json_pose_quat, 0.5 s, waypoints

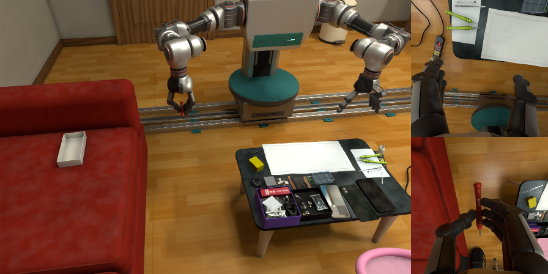R 617 -531 532, 0 2 -100, -3 100 2, 7, tips 0 -13 145, 23 11 147, 0 11 147, -23 11 147. L 641 189 483, 0 0 -100, 0 -100 0, 126, tips 0 76 145, 23 -74 147, 0 -74 147, -23 -74 147. Base. Camera 1548 -553 1192, -75 9 -66, 12 99 -1
{"right": {"position": [0.617, -0.531, 0.532], "rotation": [0.001, -0.015, 1.000, 0.010], "gripper": 0.007, "thumb": [0.000, -0.013, 0.145], "index": [0.023, 0.011, 0.147], "middle": [0.000, 0.011, 0.147], "ring": [-0.023, 0.011, 0.147]}, "left": {"position": [0.641, 0.189, 0.483], "rotation": [0.001, 1.000, 0.000, 0.000], "gripper": 0.126, "thumb": [0.000, 0.076, 0.145], "index": [0.023, -0.074, 0.147], "middle": [0.000, -0.074, 0.147], "ring": [-0.023, -0.074, 0.147]}, "base": [0.000, 0.000, 0.000]}

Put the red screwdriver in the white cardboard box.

{"right": {"position": [0.589, -0.653, 0.547], "rotation": [-0.001, -0.031, 1.000, 0.004], "gripper": 0.000, "thumb": [0.000, -0.002, 0.140], "index": [0.023, 0.005, 0.144], "middle": [0.000, 0.006, 0.145], "ring": [-0.023, 0.005, 0.144]}}
